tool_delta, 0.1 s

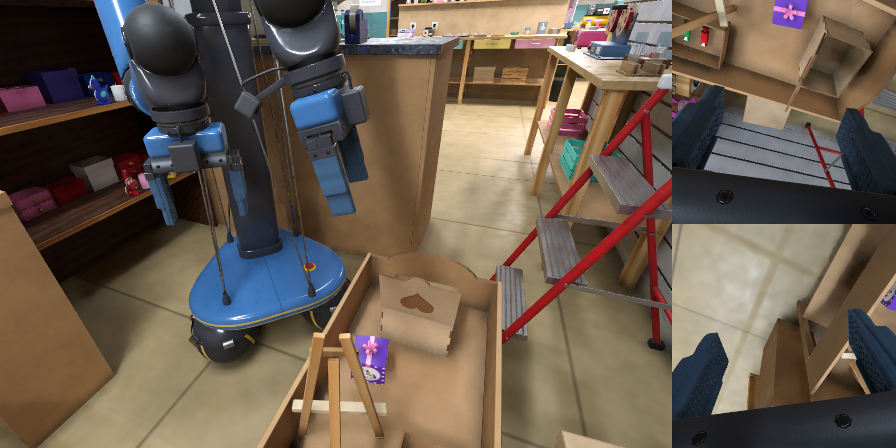R -202 234 438, 0 100 0, 98 0 20, 94. L 12 181 391, 26 96 -6, 23 0 97, 88. Camera 1046, -2 52 86, 100 3 0

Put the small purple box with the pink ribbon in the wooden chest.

R500500521 L505500520
